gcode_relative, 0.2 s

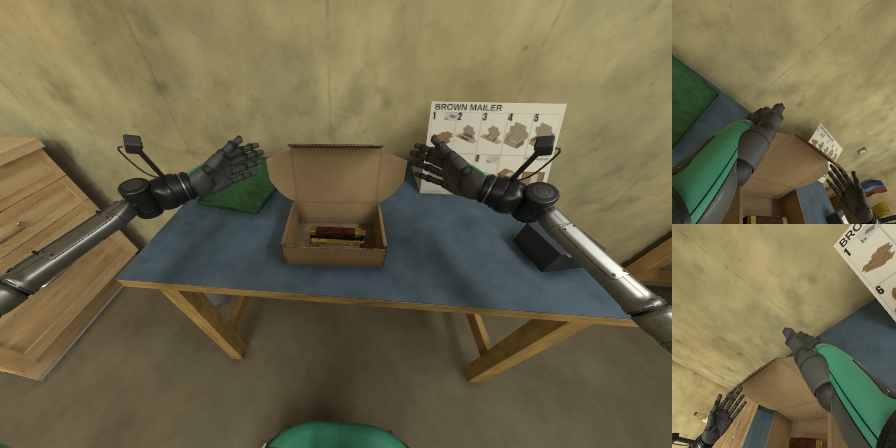R 594 -149 1036, 0 100 0, 100 0 -5, 30, tips 56 104 75, 26 143 98, 4 153 102, -18 145 97, -39 120 89. L 592 207 1031, 5 -100 -1, -100 -5 5, 30, tips 55 -104 74, 27 -144 97, 5 -153 102, -18 -145 97, -40 -123 85. Base. Head 3 36. Camera 147 4 1288, 72 4 -69, 5 -100 -1

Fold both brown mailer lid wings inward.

T1 G91 G1 X28.3 Y20.0 Z-1.8 A0.2 B0.3 C-0.3 S29.2
T1 M100 (index) 0.4 1.0 -1.6
T2 G91 G1 X28.7 Y-19.3 Z-1.1 A-0.2 B0.3 C-0.2 S29.9
